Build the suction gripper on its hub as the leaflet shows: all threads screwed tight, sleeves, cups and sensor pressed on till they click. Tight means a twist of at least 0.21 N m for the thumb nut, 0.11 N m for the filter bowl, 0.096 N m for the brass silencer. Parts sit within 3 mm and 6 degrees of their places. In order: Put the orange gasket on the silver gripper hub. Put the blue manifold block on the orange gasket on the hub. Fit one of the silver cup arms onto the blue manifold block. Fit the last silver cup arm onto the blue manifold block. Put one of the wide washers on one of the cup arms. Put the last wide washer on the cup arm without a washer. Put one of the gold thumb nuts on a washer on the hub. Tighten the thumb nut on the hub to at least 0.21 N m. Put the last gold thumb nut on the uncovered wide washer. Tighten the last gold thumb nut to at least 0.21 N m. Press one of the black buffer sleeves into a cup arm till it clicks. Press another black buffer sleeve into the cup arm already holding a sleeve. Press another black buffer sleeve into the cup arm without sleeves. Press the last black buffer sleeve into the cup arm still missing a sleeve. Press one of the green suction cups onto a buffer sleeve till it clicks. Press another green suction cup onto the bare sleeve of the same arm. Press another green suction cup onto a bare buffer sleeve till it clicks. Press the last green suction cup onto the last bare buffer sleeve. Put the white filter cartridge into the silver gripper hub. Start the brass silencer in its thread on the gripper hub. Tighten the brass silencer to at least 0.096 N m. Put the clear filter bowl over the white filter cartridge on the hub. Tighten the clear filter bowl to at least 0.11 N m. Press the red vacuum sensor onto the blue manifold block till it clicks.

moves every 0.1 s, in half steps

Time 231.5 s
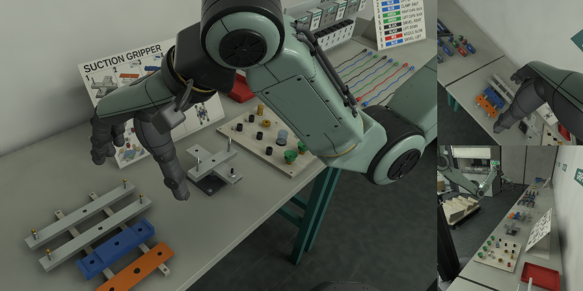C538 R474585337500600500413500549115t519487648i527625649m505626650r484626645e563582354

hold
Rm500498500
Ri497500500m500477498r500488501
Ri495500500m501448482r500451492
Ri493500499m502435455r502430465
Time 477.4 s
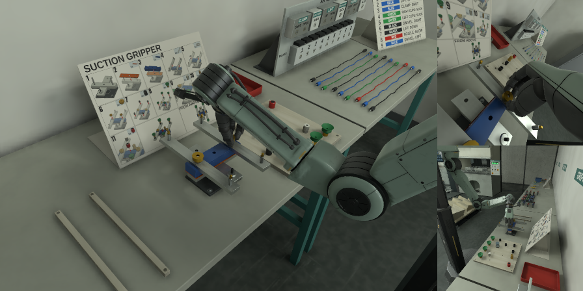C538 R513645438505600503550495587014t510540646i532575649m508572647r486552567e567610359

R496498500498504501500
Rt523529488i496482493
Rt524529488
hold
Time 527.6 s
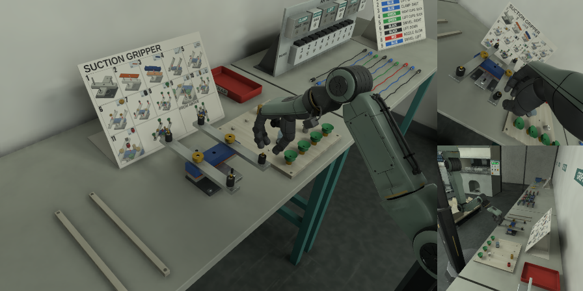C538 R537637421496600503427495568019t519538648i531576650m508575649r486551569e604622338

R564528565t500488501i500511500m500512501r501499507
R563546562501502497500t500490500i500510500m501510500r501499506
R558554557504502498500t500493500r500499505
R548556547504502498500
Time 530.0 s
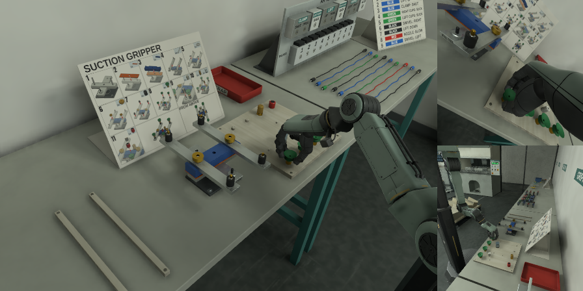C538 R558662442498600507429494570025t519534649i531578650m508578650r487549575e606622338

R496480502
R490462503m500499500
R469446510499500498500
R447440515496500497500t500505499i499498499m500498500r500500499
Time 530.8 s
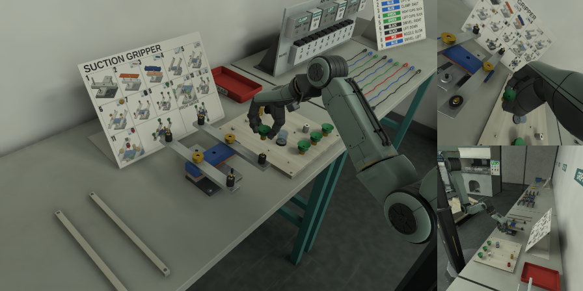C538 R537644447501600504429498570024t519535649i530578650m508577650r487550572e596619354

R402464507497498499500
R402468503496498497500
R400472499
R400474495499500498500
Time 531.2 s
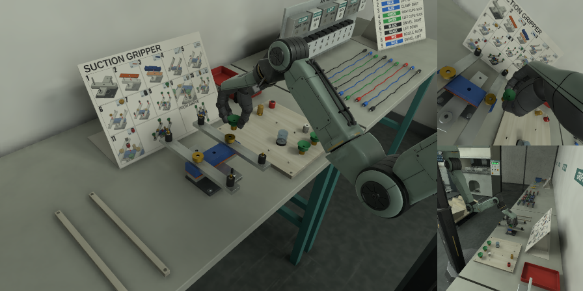C538 R512636447503600502428501570023t519535649i530578650m508577650r487550572e584614364

R400476490499500498500
R400478488497500499500
R400480483497500499500
R401482480497500499500
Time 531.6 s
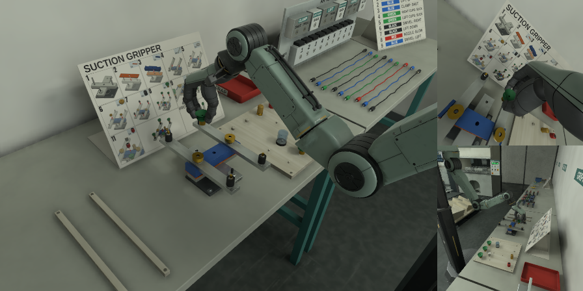C538 R493632445505600499428504570023t519535649i530578650m508577650r487550572e570607370

R408486477499500498500
R417490476499500498500
R432494475
R448500480
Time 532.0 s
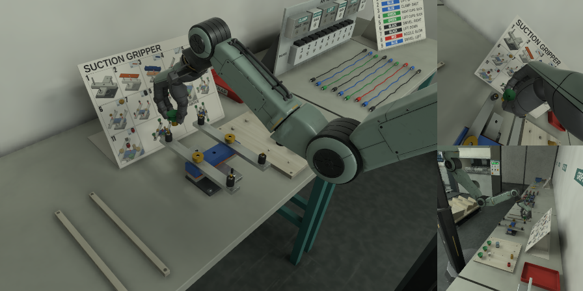C538 R473630439507600498429507570023t519535649i530578650m508577650r487550572e558600372

R470506487
R485506492
R494508497
R499508498
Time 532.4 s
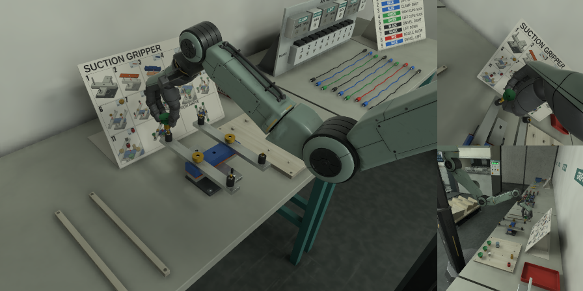C538 R470632437507600498429506570023t519535649i530578650m508577650r487550572e556599371

R502508499
hold
R501502502
hold
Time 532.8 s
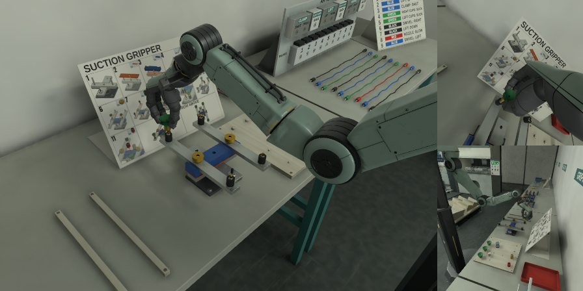C538 R470633437506600498429506570023t519535649i530578650m508577650r487550572e556599371

R500500500
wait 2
R501502497
R502504495
R502504495
R501504497
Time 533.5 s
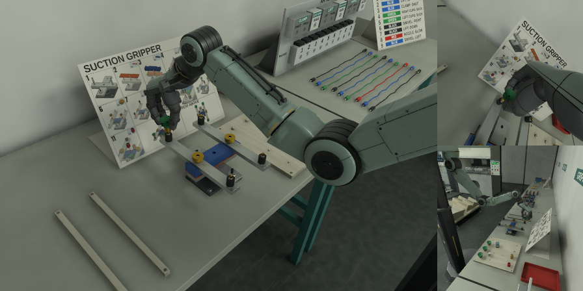C538 R470634437506600498429506570023t519535649i530578650m508577650r487550572e557600370

R502502499
R504502498
R506504494505500504500
R506502494509500509500
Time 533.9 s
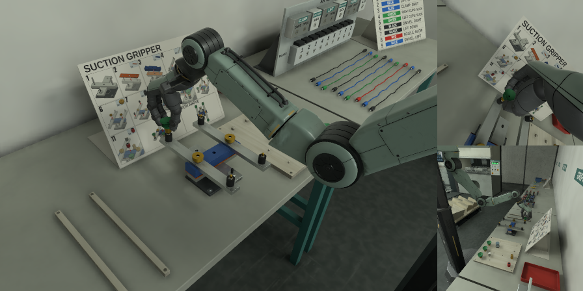C538 R471634436505600500428504570023t519535649i530578650m508577650r487550572e558601369

R504502495510498510500
R503502496510498510500
R502502499506500506500
hold
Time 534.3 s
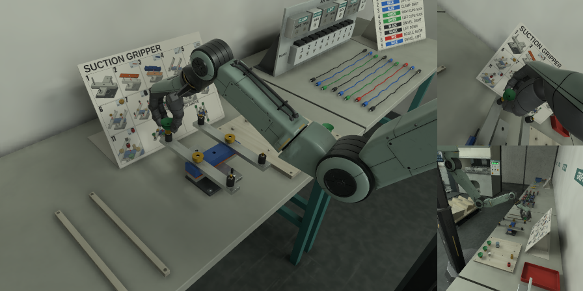C538 R471635436498600506428494569023t519535649i530578650m508577650r487550572e562605365

R500500500
hold
Rt500507498m500497499
R500502500t501513497i500494499m500494498
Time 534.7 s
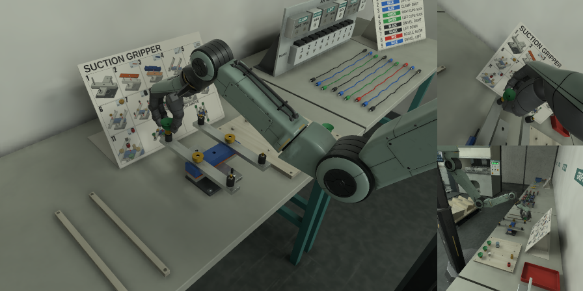C538 R471635436498600506428495569024t519535649i531578650m508577650r487550572e562605365

R500506500t501520494i499491498m499491497r500501499
R500512500t502521494i499490498r500501498
R500518500501500502500m499490497r500501497
R500524500m500491497r500501497
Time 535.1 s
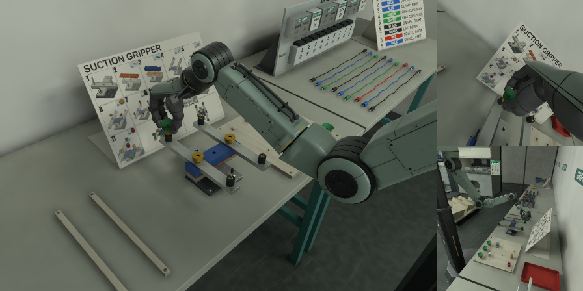C538 R471636436497600507428493569022t519536648i531577650m508576650r487551570e563606365

R500532500
R500532500
R500530500
R500520500
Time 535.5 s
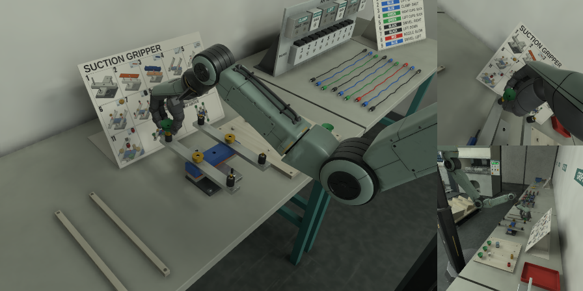C538 R471636436496600507428492569022t519536648i531577650m508576649r487551568e563606365

R500512500
R498504501
R500496500
R500496500
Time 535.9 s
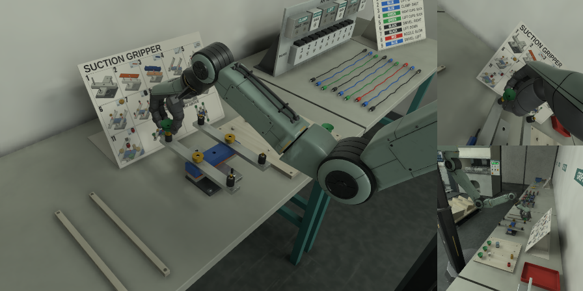C538 R471636436498600506428494569022t519536648i531577650m508577650r487551568e563606365

hold
R500496500
hold
Rt502515496i499493498m500493497
Rt500505499i499498499m500498499
Rt500499500i500501500m500501500
R500496500500498500500
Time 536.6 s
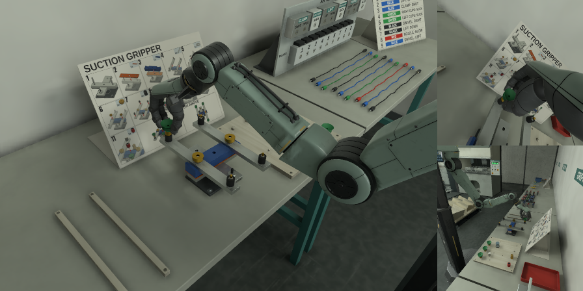C538 R471636436498600506428494569023t519535649i531578650m508577650r487551568e563606365

Ri500501500m500501500
R500496500500498500500t500500499i500501500m500501500
R500496500500498500500t500498500i500503500m500503500
R500496500500498500500t500494500i500507500m500507500r500499503
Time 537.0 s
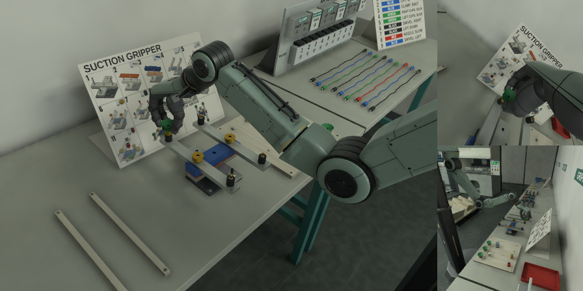C538 R471636436498600506427494568028t519532649i531580650m508579650r487551568e563606365

R502494499t500490500i499510500m500511499r500499506
R507480501t500491500i499507500m500511499r500499506
R517466502t501500500i500498500m500500499r500499507
R548462509500504500500t500501500i500499500m500499501r500499506
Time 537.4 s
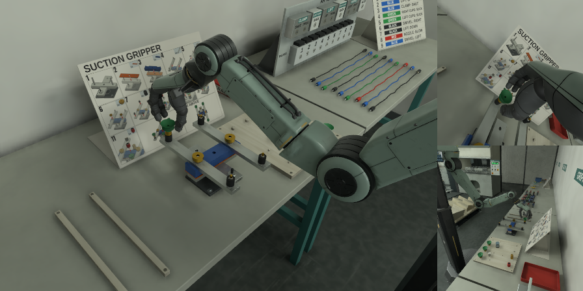C538 R473631436498600507427494568046t519524649i531588650m508590649r487550575e563605366

R581468516500508500500t500498500i500502500m500500501r500499505
R601482519499512498500
R608494519499514498500t500497500m500502500
R608504519499514498500
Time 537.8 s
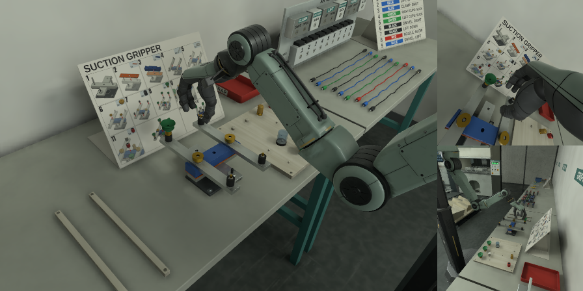C538 R493626440498600507432493573048t519522649i531590650m508590650r487549580e573611364

R608512519499516498500
R608516519499516498500
R608518519499516498500
R606522520499516498500
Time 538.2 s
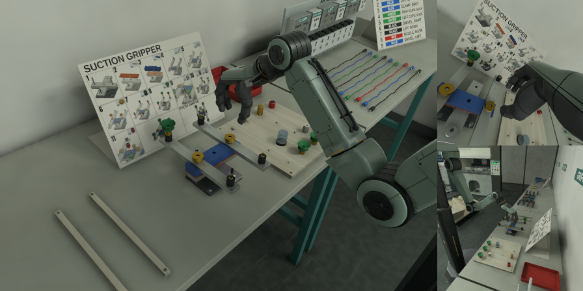C538 R516629445498600507442493581049t519522649i531590650m508590650r487549580e585616360

R606526520499516498500
R605530519499516498500
R603532520499516498500
R603534520499516498500
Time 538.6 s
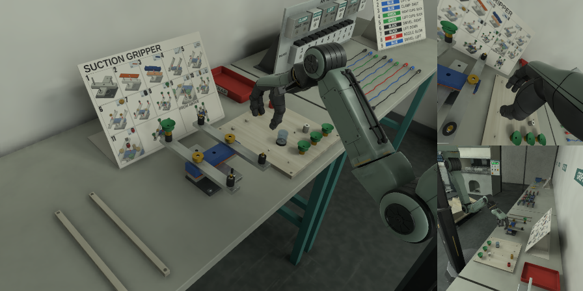C538 R540635449499600506452494587049t519522649i531590650m508590650r487549580e595619354

R601538519501514497500
R598544518501514497500
R594550518501514497500
R578556515500512500500
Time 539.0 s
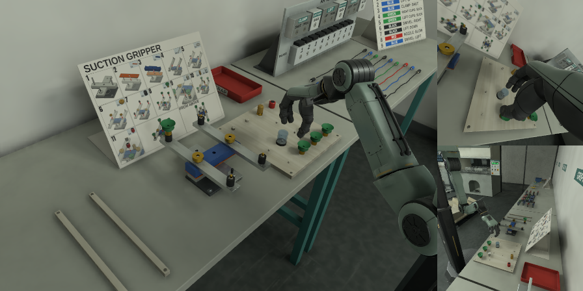C538 R562644453500600506461494592049t519522649i531590650m508590650r487549580e602621348

R562558510
R538548507501504497500
R515532503
R503518501
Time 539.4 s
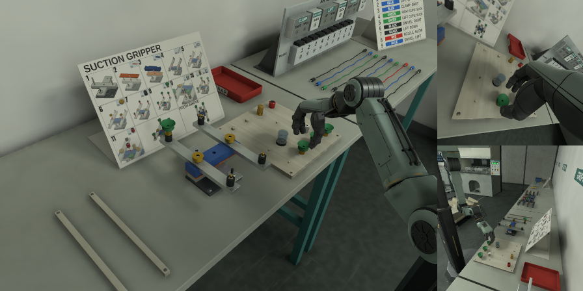C538 R571655455501600506464495593049t519522649i531590650m508590650r487549580e604621344

R500508500
hold
hold
hold
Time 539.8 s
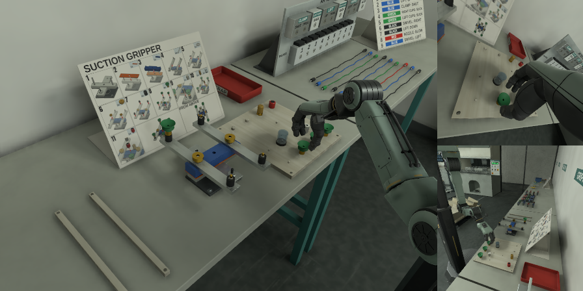C538 R571656455501600506465494593049t519522649i531590650m508590650r487549580e605622344

R499512498501498502500
R499526498t500502500i500497500m500498500
R501530497t500506500i500494500m500494500
R500526500t500509500i500491500m500491500
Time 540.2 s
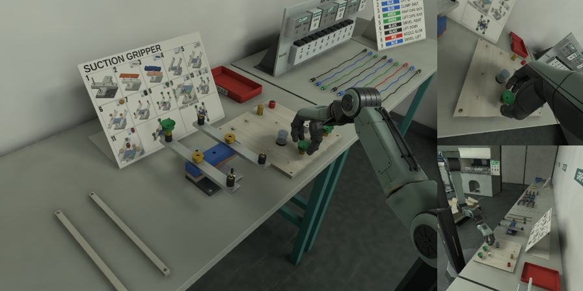C538 R571661455500600507464494593041t519526649i531586650m508586650r487549580e605622342

R500516500t500511500i500489500m500489500
Rt500509500i500494500m500494500
R500500500t500504500i500495500m500495500
Rt500500499m500499499
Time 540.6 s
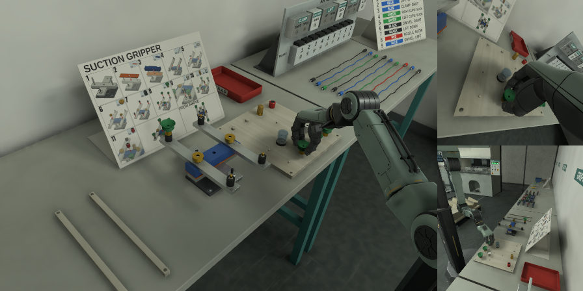C538 R571662455500600507464494593026t519533649i531578651m508578650r487549580e605622342

Rt500502499i500496499m500498499r500500498
Rr500500496
R500498500t501505499i499497499m500497499
R501480497r500500496
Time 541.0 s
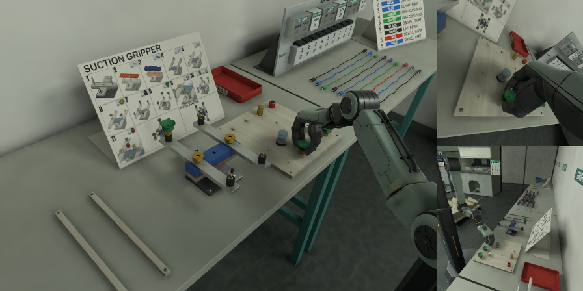C538 R571662455500600507464494593025t519533648i531576650m508576649r487549576e605622342

R498460492m500498500
R487442475499496498500t501505499r500501497
R475432452497490499500
R462434434495486498500
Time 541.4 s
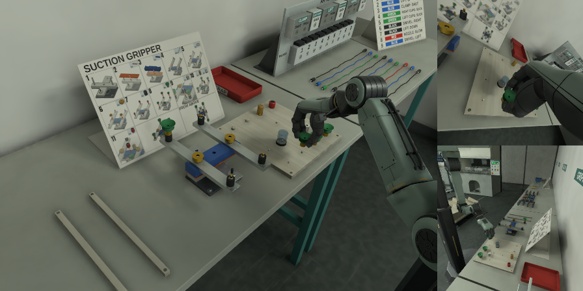C538 R567649447500600506459494591024t520533648i530576650m508576650r487550573e605622340

R452444423495484498500
R443452419495482498500
R438460418495482498500
R432466419494482497500
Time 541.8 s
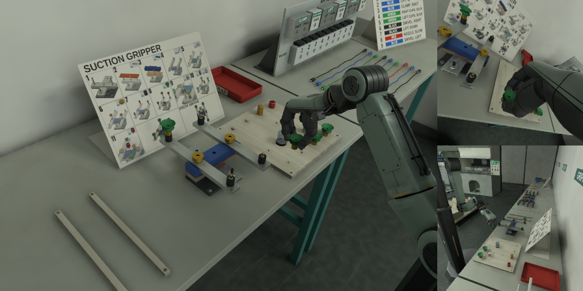C538 R554638429502600504448498585024t520533648i530576650m508576650r487550573e605622336

R426470422494482497500
R424474425493484499500
R420476427493482499500
R415480430494482497500
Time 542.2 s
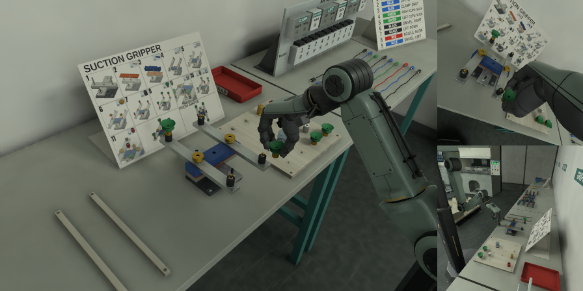C538 R538633413504600501438502578024t520534648i530576650m508576650r487550573e604622336

R410484434494482497500
R410488442495484498500
R414490449496486500500
R425494458496490500500
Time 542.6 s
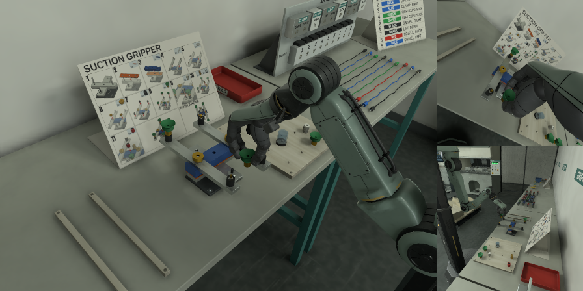C538 R519630401506600499430505571024t520534648i530576650m508576650r487550573e596621340

R441500470
R461506482498498501500
R477508492
R491508496t499504500m500498499
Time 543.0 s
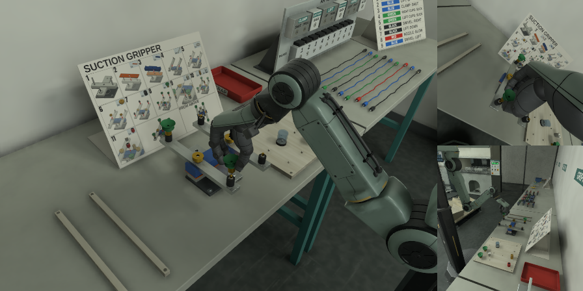C538 R511631398507600498429506570023t520534648i530576650m508576650r487550573e592621342

R499508498
R500506500
R500504500
hold
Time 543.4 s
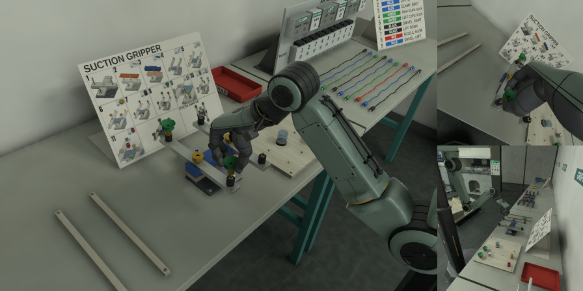C538 R511633397506600498429506570023t519534649i530576650m508576650r487550573e592621341

R500502500
hold
Rt501503499i500498500
hold
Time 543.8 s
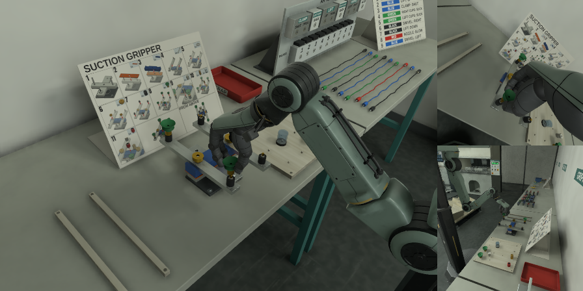C538 R511633397506600498429506570023t519534649i531576650m508576649r487550573e592621341

hold
R501502497500498500500
R500506496
R501506497
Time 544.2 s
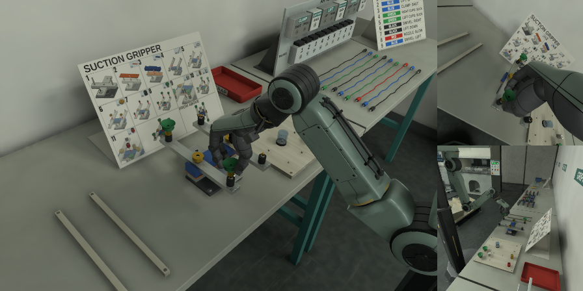C538 R511634397506600498428506569023t519534649i531576650m508576649r487550573e593621341

R502504499
R503502496
R503502496
R504502495505500504500
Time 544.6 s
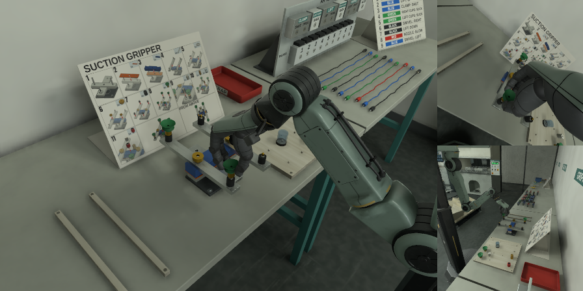C538 R511634397506600499428505569023t519534648i531576650m508576649r487550573e594621340

R506504494509500509500
R506504494510500510500
R504502495510500510500
hold
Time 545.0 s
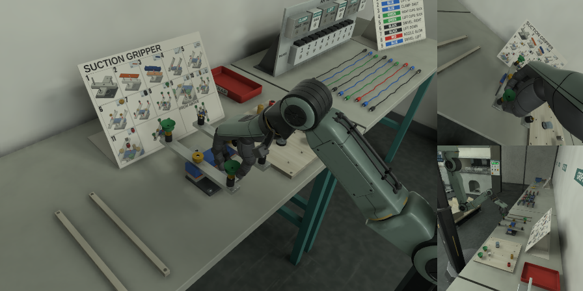C538 R512635396499600506428495569024t519534648i531577651m508576649r487550573e601622336

hold
hold
R500504500t501505499i500497499
R500506500t501509498i499495498m500495498
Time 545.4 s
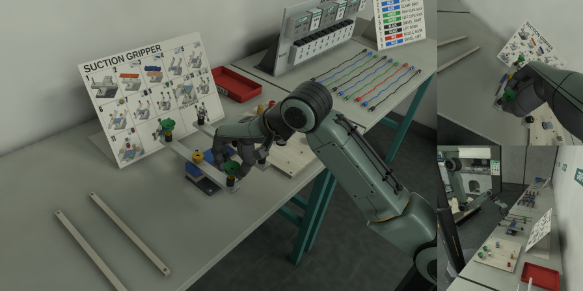C538 R512636396499600506428495569024t519533648i531576650m508576649r487550573e601622335

R502512499t501514497i499493498m500493498r500501498
R502518499r500501497
R502524499500500500500t502515496i499493498m499493497
R502532499t502517496i499492498r500501497
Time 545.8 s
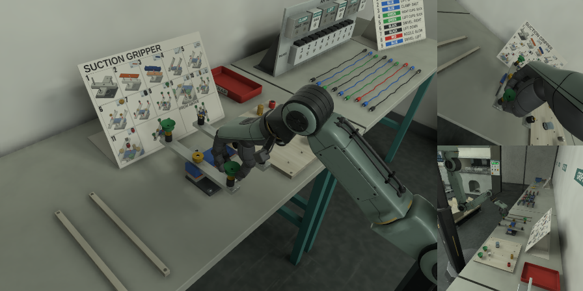C538 R512636396497600507428493569022t519534648i531576650m508575649r487551570e602622335

R500532500t502519495i498490497m500492497
R500528500t502519495
R500518500
R500510500
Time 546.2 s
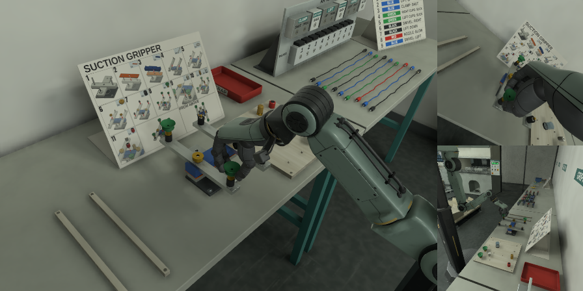C538 R512637396497600507428493569022t519534648i531576650m508576648r487552568e602622334

R500502500
R502496499
R502494499
Rt501513497i499492498m499494498r500500499
Rt501515496i499491498m499493498
Rt501517495i498490497m500492497
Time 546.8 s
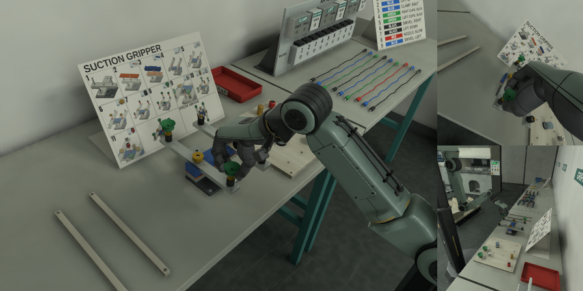C538 R512636396498600506428495569022t519535648i531576650m508576649r487552567e602622335

R502500499t502519494i498489496m500491496
hold
hold
Ri498489497
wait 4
Rt501517495m500491497
R500498500t501508498i499495499m500496499
R500496500500498500500t500499500i500501500m499500500
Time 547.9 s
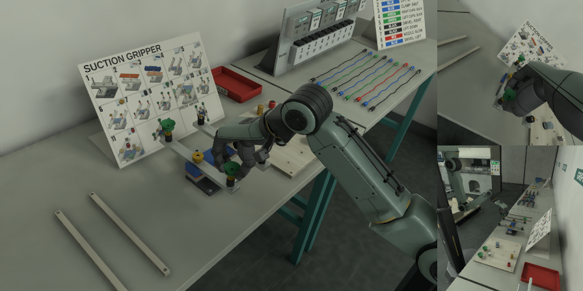C538 R512636396498600506428494569022t520535648i531576650m508576649r487552567e602622335

R500494500m500501500
Ri500501500
R500496500500498500500t500500499m501501500
Rt500499500i500501500m500501500
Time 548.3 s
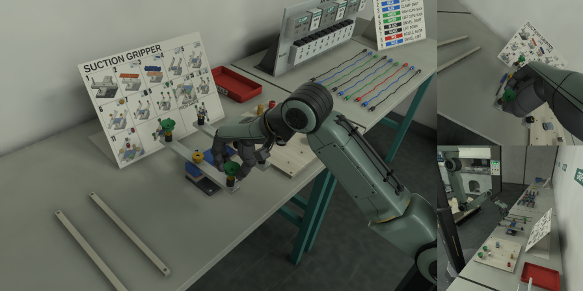C538 R512636396498600506427495568026t520533648i531578650m508578650r487552567e602622335

R500496500500498500500t500495500i500506500m500505500r500499501
R500494500t500490500i499511499m500510499r500498506
R505480504t500489500i499511499m500513499
R513464511t500499500i499500500m500504500r500499506
